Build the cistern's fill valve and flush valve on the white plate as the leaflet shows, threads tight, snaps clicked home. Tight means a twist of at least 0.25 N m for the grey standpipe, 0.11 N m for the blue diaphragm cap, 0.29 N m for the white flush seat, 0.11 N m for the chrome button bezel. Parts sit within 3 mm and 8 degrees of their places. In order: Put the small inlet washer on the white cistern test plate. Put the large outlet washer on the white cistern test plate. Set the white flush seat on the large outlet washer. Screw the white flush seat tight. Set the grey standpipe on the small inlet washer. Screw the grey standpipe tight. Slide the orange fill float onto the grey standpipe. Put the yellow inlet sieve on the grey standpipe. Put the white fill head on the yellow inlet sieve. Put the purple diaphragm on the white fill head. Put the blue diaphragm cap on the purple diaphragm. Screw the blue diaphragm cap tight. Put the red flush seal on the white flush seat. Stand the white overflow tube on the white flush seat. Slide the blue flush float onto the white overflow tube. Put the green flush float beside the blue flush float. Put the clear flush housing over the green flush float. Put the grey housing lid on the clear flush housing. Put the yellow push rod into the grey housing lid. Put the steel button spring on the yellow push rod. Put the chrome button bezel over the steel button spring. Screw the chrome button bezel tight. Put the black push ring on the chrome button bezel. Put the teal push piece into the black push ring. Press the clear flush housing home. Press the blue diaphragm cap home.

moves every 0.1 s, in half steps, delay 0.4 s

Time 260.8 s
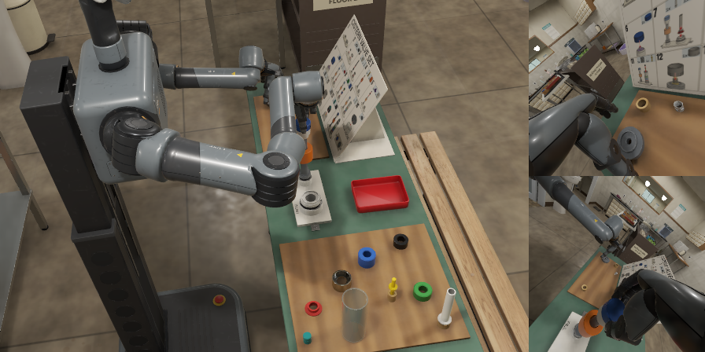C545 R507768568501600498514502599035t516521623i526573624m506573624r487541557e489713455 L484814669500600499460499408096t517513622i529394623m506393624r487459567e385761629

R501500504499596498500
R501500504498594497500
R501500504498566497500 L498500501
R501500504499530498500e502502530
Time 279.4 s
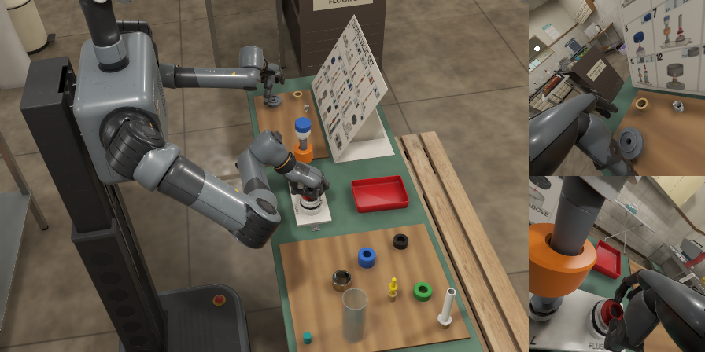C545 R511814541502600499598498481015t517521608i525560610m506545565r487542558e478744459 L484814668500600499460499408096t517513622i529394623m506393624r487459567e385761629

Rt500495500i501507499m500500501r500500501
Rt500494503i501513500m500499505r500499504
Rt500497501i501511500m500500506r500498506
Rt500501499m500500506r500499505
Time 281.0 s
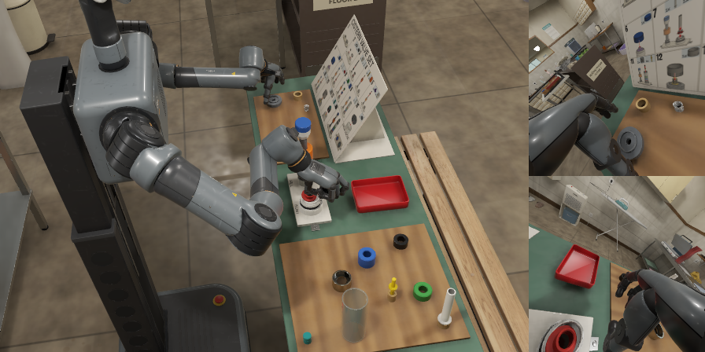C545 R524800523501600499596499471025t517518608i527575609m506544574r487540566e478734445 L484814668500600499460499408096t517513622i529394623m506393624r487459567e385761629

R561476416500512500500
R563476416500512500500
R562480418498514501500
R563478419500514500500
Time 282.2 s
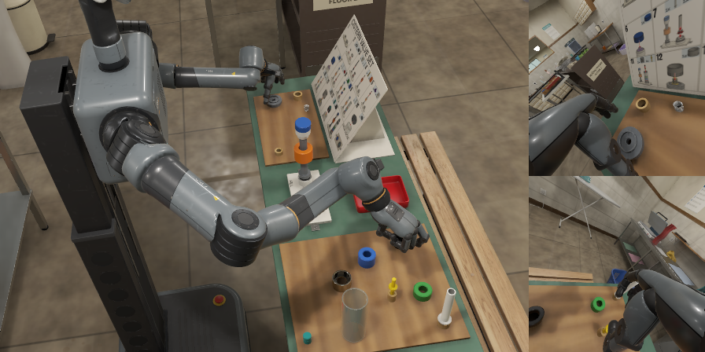C545 R565786469499600499584501446025t517518608i527575609m506544574r487540566e473717428 L484814668500600499460499408096t517513622i529394623m506393624r487459567e385761629

R558492425500510500500e521496527
R543506443500508500500e520506528
R527520466499508498500e516512526
R514516485
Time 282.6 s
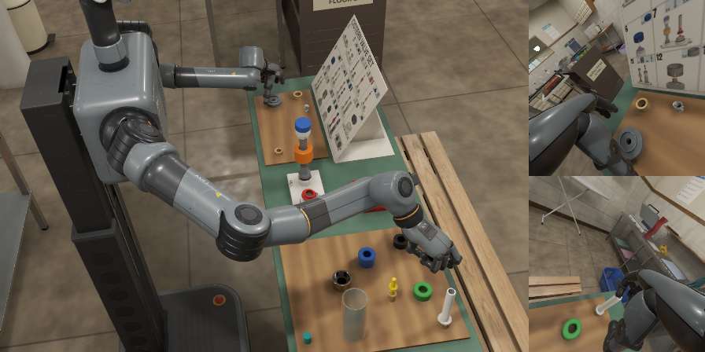C545 R578783451498600500578501438025t517518608i527575609m506544574r487540566e476716431 L484814668500600499460499408096t517513622i529394623m506393624r487459567e385761629

R505506497
hold
hold
hold
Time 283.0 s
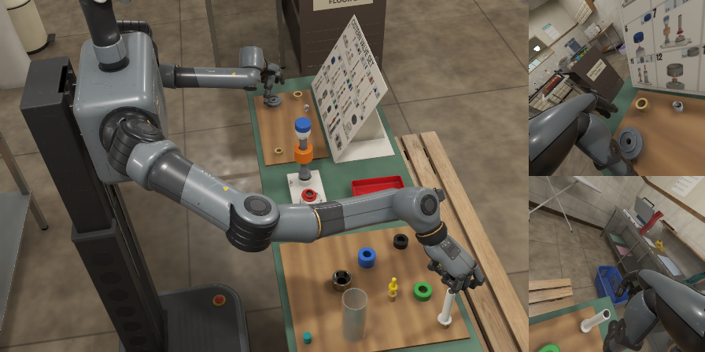C545 R585785442498600500575502434025t517518608i527575609m506544574r487540567e479717436 L484814668500600499460499408096t517513622i529394623m506393624r487459567e385761629

Rt500498503i500503505m500500504
Rt500491511i501513513m500505523
Rt500479515i502524515m500529544
Rt500474511i502526508m500552544
Rt500479503m500553526
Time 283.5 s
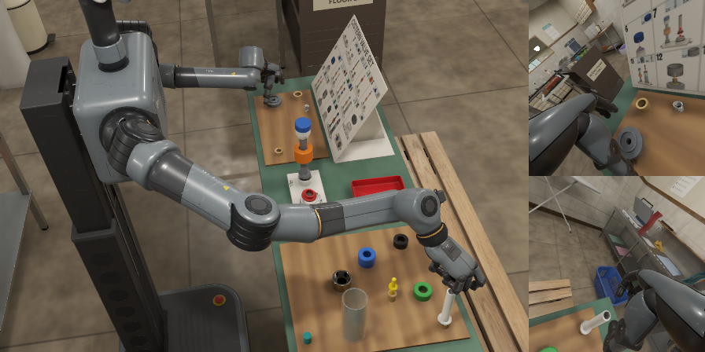C545 R585785442498600499575501434025t517518608i527575609m506544574r487540567e479718437 L484814668500600499460499408096t517513622i529394623m506393624r487459567e385761629

Rm500538507
Rt500495499m500519500
hold
Rm500503500
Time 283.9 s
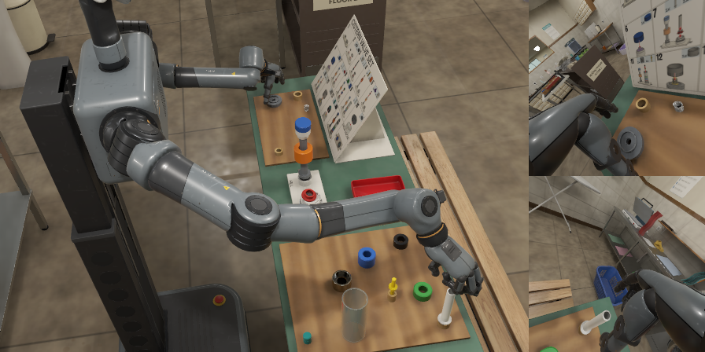C545 R585785442498600499575501434080t517495624i529603624m506579623r487540567e479718437 L484814668500600499460499408096t517513622i529394623m506393624r487459567e385761629

hold
hold
hold
hold
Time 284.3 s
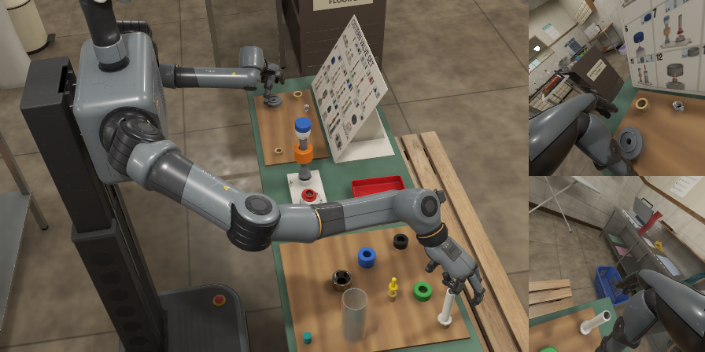C545 R585785442498600499575501434096t517487622i529606623m506607625r487540567e479718437 L484814668500600499460499408096t517513622i529394623m506393624r487459567e385761629

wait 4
Rt500504501m500499500
R500506500t500513502i499494501m500494500
R500514500t500517502i499489501m500488500
R499520498500498500500t500515501i499489501m500488500
R499522498t500511500i499488500m500488500
R498522501t500511500i499488500m500488500
R498522501t500509500i499489500m500488500
R500522500t500508500i499489500m500488500
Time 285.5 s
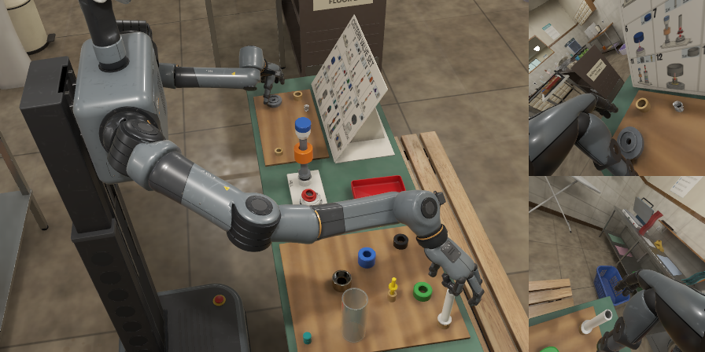C545 R585788442498600499575501434077t517503624i528596625m506597625r487540567e479719437 L484814668500600499460499408096t517513622i529394623m506393624r487459567e385761629

R500520500t500504500i499490500m500489500
R498518501i500495500m500495500
R500514500t500502500i500496500m500496500
R500510500t500499500i500499500m500499500
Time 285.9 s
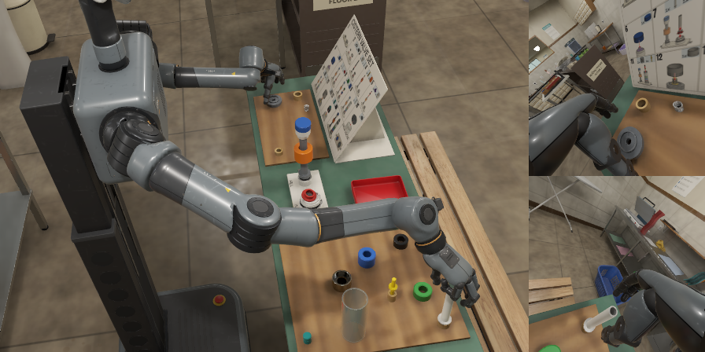C545 R585793442498600499575501434052t517514624i527582625m506582625r487540567e480722438 L484814668500600499460499408096t517513622i529394623m506393624r487459567e385761629

R500508500t500504499i500496499m500496499
Rt500502500i500499500m500499500
Rt500505499i500497499m500497499
Rt500501500i500501500m500501500
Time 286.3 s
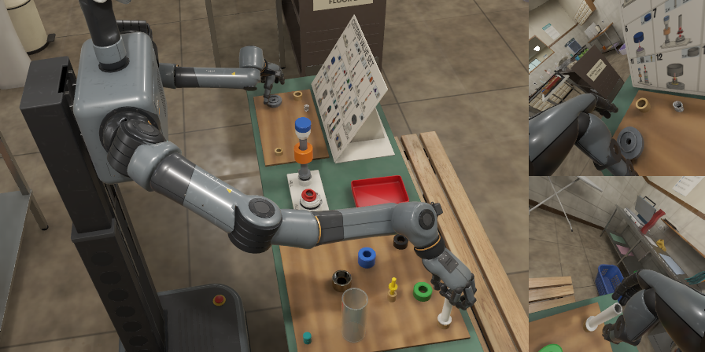C545 R585796442498600499575501434043t517516624i526576625m506576625r487540567e480723440 L484814668500600499460499408096t517513622i529394623m506393624r487459567e385761629

hold
Rt500501501i500499501m500498501
Rt500504500i500496500m500496500
Rt500505500m500495500
Rt500505500i500495500m500495500
Rt500504500i500496500m500495500
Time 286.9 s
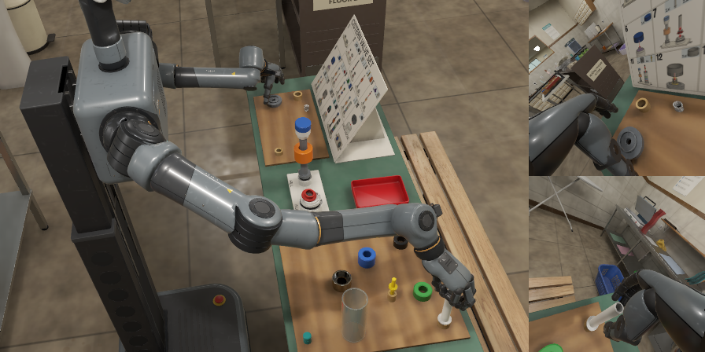C545 R585797442499600499575501434038t517519624i526574624m506574624r487540567e480724440 L484814668500600499460499408096t517513622i529394623m506393624r487459567e385761629

Rt500504500i500496500m500495500
Rt500504500i500495500m500495500
Rt500504500m500495500
Rt500504500i500496500m500495500
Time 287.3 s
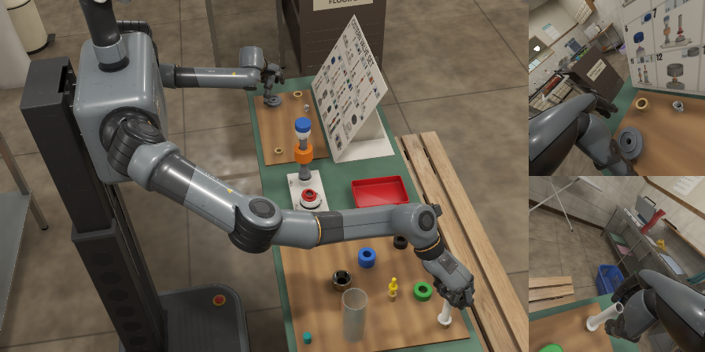C545 R585797442499600499575501434026t517525624i525568625m506568625r487540567e480724440 L484814668500600499460499408096t517513622i529394623m506393624r487459567e385761629

Rt500505500i500495500m500495500
Rt500505500i500495500m500495500
Rt499500500i500501500m500495500
Rt500504499i500498499m500499499
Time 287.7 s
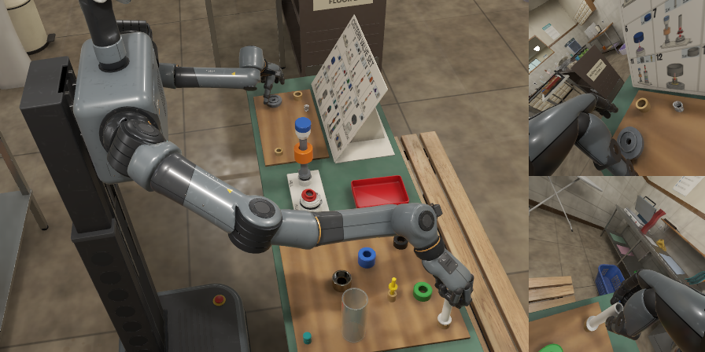C545 R585797442499600499575501434018t517529624i525564625m506562625r487540567e480724440 L484814668500600499460499408096t517513622i529394623m506393624r487459567e385761629

Rt501512496i500494498m500497497r500500498
Rt501513496m500497498r500500497
Rt502513496i499492498m500496498
Rt502513496m500495498r500500497
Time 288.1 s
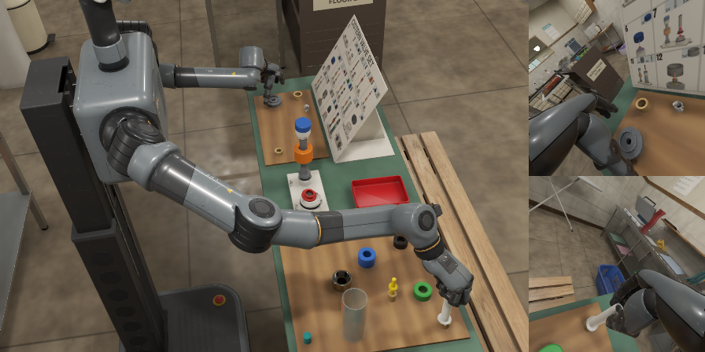C545 R585796442499600499575501434013t517530624i525562625m506558625r487540567e480724440 L484814668500600499460499408096t517513622i529394623m506393624r487459567e385761629

R498496501i499491497r500500497
R498482501
R499466498r500500497
R499456498
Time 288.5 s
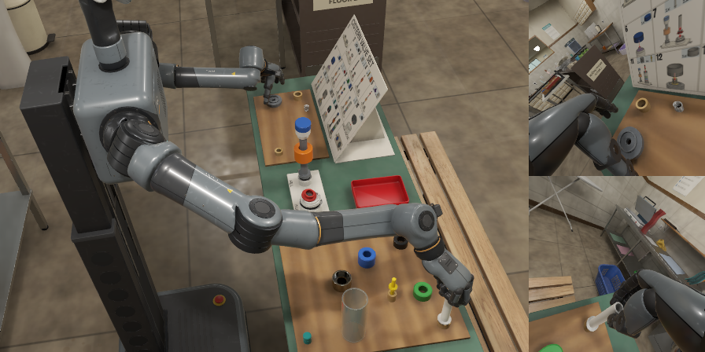C545 R585797442499600499575501434010t517533623i525562625m506557624r487540563e480724440 L484814668500600499460499408096t517513622i529394623m506393624r487459567e385761629

R495456503
R489458515500498500500m500497499r500501498
R476462532500494500500e488474472
R457472554500490500500
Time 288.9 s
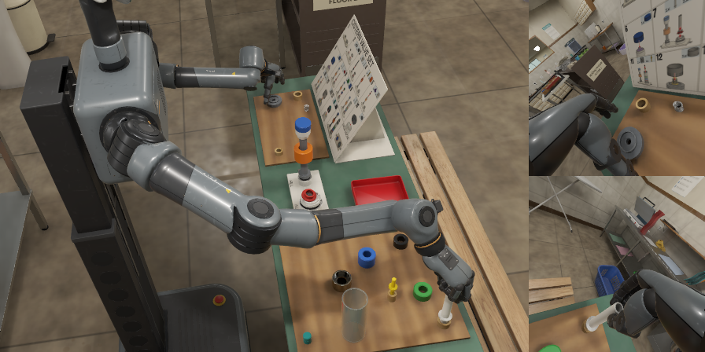C545 R585792442499600499575501434010t517533623i525562625m506557623r487540560e479722438 L484814668500600499460499408096t517513622i529394623m506393624r487459567e385761629

R441482573500488500500t503513496i499491497r500501498
R434490583501488502500t503515495i499490497m500495498
R434490588501488502500t503517494i499489496r500501499
R434494588500488503500t503518494i499488496m500494497e493492490
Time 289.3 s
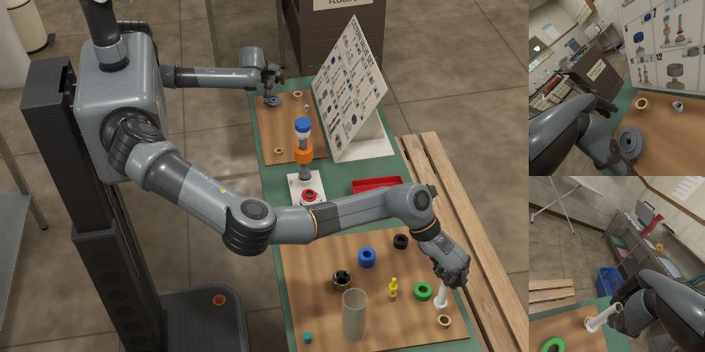C545 R580783449499600499578500438010t517533623i525562625m506557624r487541558e476716431 L484814668500600499460499408096t517513622i529394623m506393624r487459567e385761629

R436494589501488502500r500501500
R437492588501488502500m500495498
R436492589501486502500
R434490588500486500500
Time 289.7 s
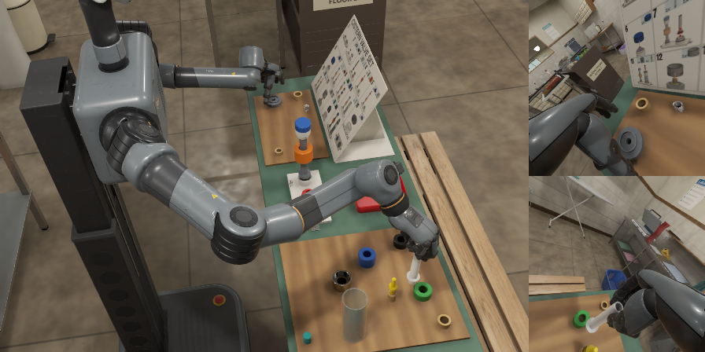C545 R566781467499600499583500445009t517534623i525562625m506556624r486542556e473715427 L484814668500600499460499408096t517513622i529394623m506393624r487459567e385761629

R433488586500488500500e509506513
R433488586500488503500e515502518
R434488588500486503500e519506523
R433490586501486502500e518512526
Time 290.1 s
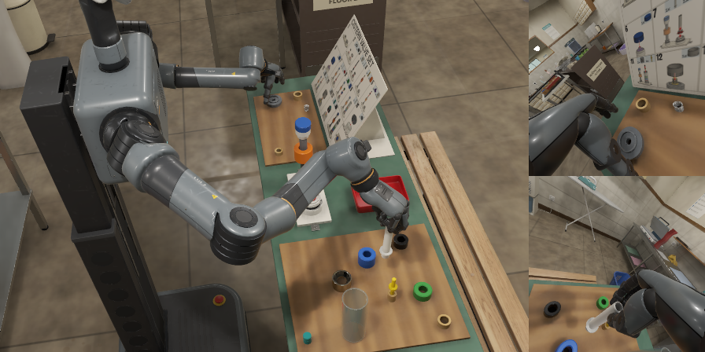C545 R554779484499600499588500452009t517534623i525562625m506556624r486543556e473716427 L484814668500600499460499408096t517513622i529394623m506393624r487459567e385761629

R433490586500488500500e520516532
R432490584500488500500t502512496i499490497m500499499e523516540
R432490584500488500500
R432490584501486502500
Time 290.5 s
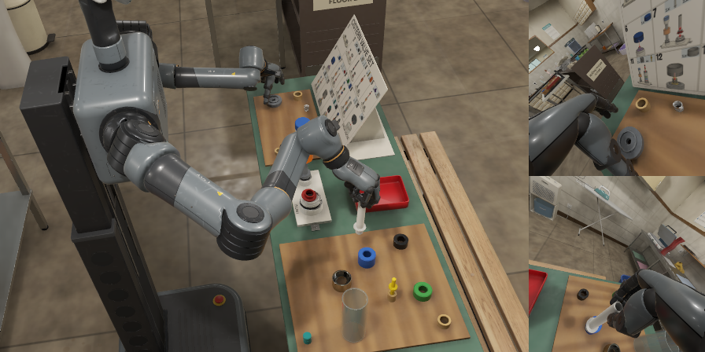C545 R539776503499600499592500461009t517534623i525562625m506556624r486543556e476717431 L484814668500600499460499408096t517513622i529394623m506393624r487459567e385761629

R434490588501486502500t502512497
R438494585500488500500e527516566
R443502579498488501500e523514564
R460514558500490500500t502513496m500497499e513514550
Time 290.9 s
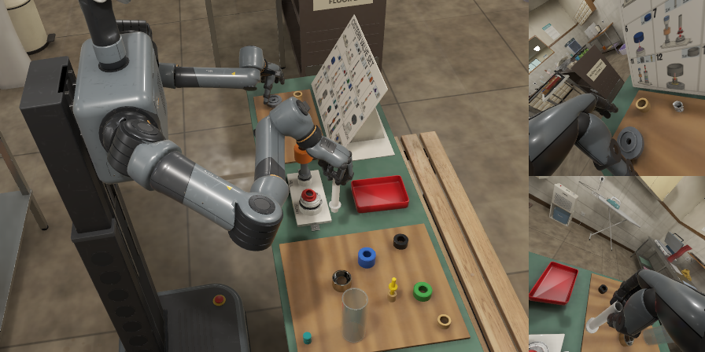C545 R525774521500600499595500469009t517534623i525562625m506557623r486543556e480721439 L484814668500600499460499408096t517513622i529394623m506393624r487459567e385760629

R476522536500494500500t502512496m500498499
R489516515
R497506502501498502500
hold
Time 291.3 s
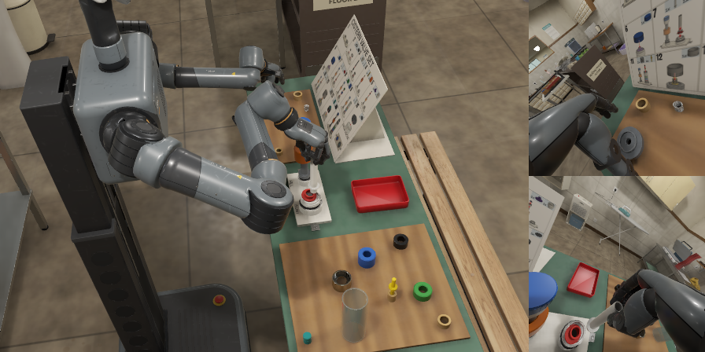C545 R512774539499600498598500479009t517533623i525562625m506557623r486543556e486725452 L484814669500600499460499408096t517513622i529394623m506393624r487459567e385761629

hold
R499510498503500498500
R499522496505500494500
R499526496
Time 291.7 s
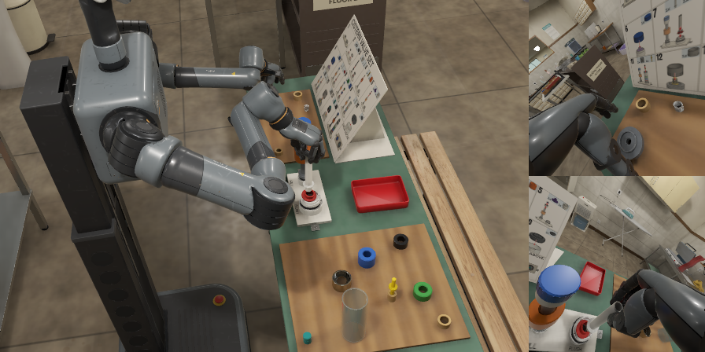C545 R510777542499600499598500481009t517534623i525562625m506557623r486543556e486727456 L484814668500600499460499408096t517513622i529394623m506393624r487459567e385761629

R500524497
R502520499502500499500
R500518500
hold
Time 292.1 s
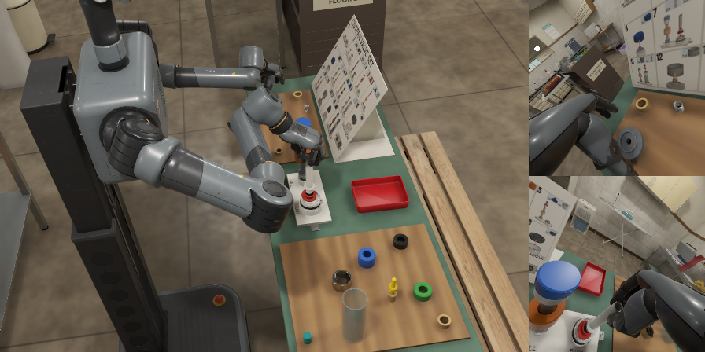C545 R510780541502600501598498481009t517534623i525562625m506557623r486543556e485728455 L484814668500600499460499408096t517513622i529394623m506393624r487459567e385761629

R500502500
hold
hold
hold
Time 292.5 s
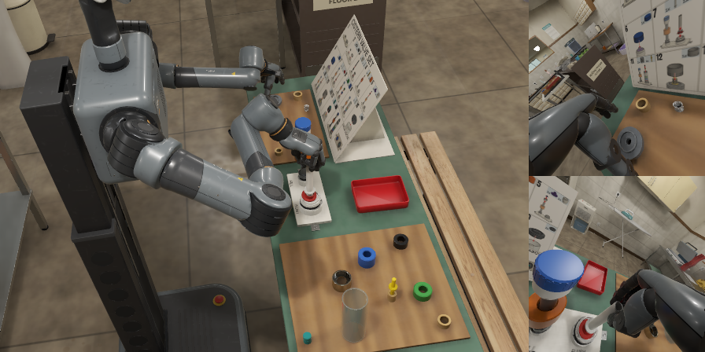C545 R510784541502600501598498481009t517534623i525562625m506557623r486543556e484730455 L484814668500600499460499408096t517513622i529394623m506393624r487459567e385761629

R500508500
R500516500
R500518500
R500514500t503511496i499489496m500499500
R499508498
hold
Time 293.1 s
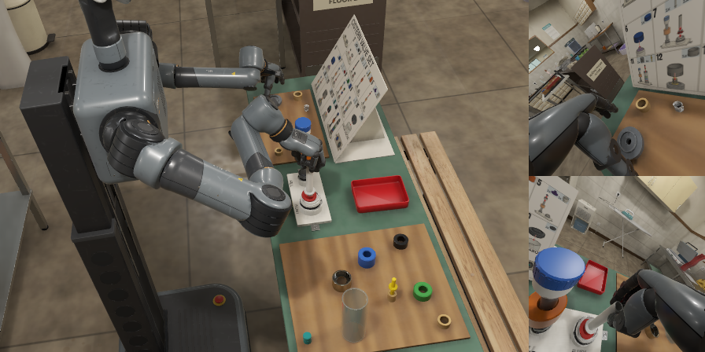C545 R511785541502600502598498481009t517534623i525563625m506557623r486543556e484731455 L484814668500600499460499408096t517513622i529394623m506393624r487459567e385761629

Rt503514496i499488496m500498500
Rt503516495m500497499
Rt502513496i499490497m500498499
Rt501504499i500497499m500499500
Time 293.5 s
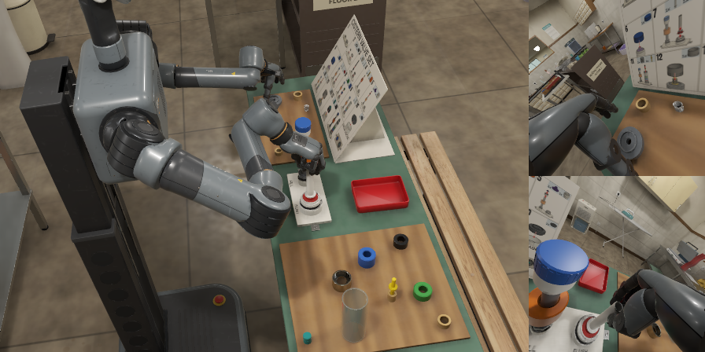C545 R511787541503600502598498481009t517533623i525562625m506557624r486543556e484731455 L484814668500600499460499408096t517513622i529394623m506393624r487459567e385761629

Rt500499500i500501500m500501500
Rt500498500i500501500m500502500
Rt500498500i500502500m500503500
Rt500498500i500502500m500503500
Rt500494500i501506500m500508500r500499502
Rt500489501i501510500m500514501r500499505
Rt500484501i501514500m500519501r500499505
Rt500481500i502517500m500520501r500499505
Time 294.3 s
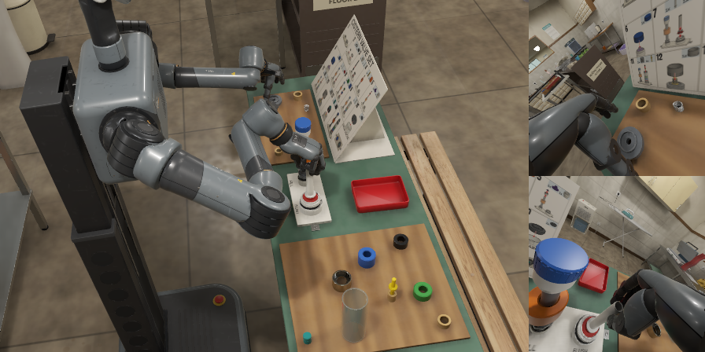C545 R510787541502600502598498481014t517531623i525564625m506558624r486543556e484731455 L484814668500600499460499408096t517513622i529394623m506393624r487459567e385761629

Ri501513500m500515500r500499505
Rm500509500r500499504
Rr500499503
hold
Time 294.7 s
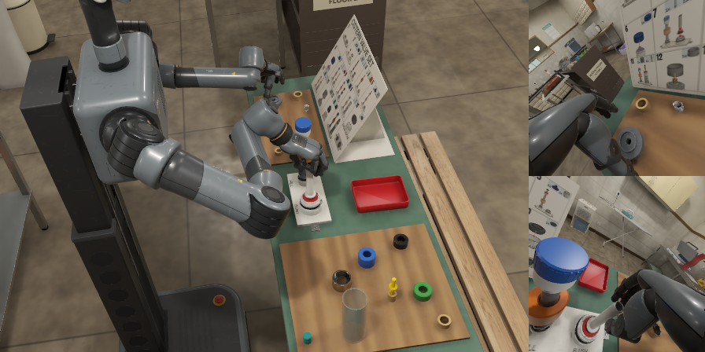C545 R510787541502600502598498481041t517518624i526576625m506575625r487542561e484731455 L484814668500600499460499408096t517513622i529394623m506393624r487459567e385761629

hold
Rr500500501
R500496500
R500480500e506488501
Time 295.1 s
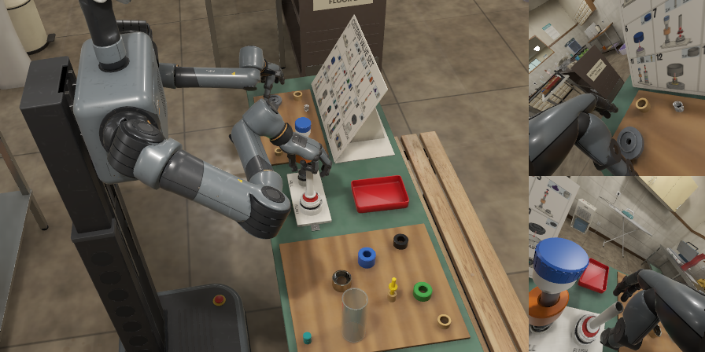C545 R510787541502600502598498481063t517507623i527587625m506587625r487540566e484731455 L484814668500600499460499408096t517513622i529394623m506393624r487459567e385761629

R502462499e508480497
R504446492500504500500e507478493
R509444481498508501500e505478489
R526472457498514501500e496484473
R542508434498518501500e485492454
